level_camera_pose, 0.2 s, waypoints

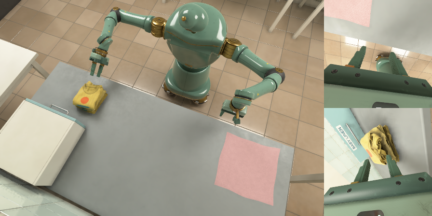R -429 957 634, -34 50 -79, 41 84 35, 42. L 341 951 351, -2 100 -5, -93 0 38, 60. Base. Camera 1060, -2 92 39, 100 2 0
R393739408466550421541584535042 L585738338498600495407500538060 B500500500

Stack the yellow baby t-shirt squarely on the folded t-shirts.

R392737408467557425552577536039
